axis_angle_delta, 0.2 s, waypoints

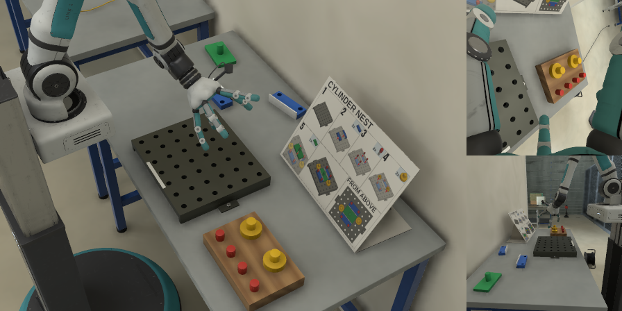R 451 -211 243, 31 -72 -63, -92 -38 -1, 158, tips 0 -90 147, 113 -37 129, 53 73 147, -53 73 147, -113 -37 129. Base. Camera -206 -1251 1372, 38 59 -71, 84 -54 0

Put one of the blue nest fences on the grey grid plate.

position: 0.1 0.4 0.4; rotation: 0.75 -0.48 -0.46 4.4; thumb: 0.0 0.2 0.0; index: 0.0 0.0 0.0; middle: -0.1 -0.1 0.0; ring: 0.1 -0.1 0.0; little: 0.0 0.0 0.0
base: 0.0 0.0 0.0
